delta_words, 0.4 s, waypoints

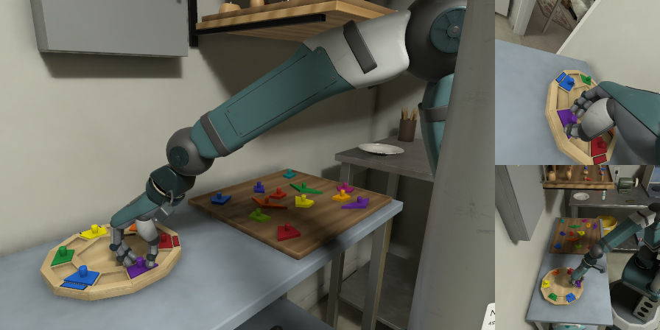R -193 329 514, 3 100 7, -97 1 26, 24, tips 15 26 125, 24 66 125, 6 65 125. Base. Camera 367, 0 28 96, 100 -1 0

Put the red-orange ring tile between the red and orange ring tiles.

R up 9 tipaway 0 open 1t499500500i500501500m500501500
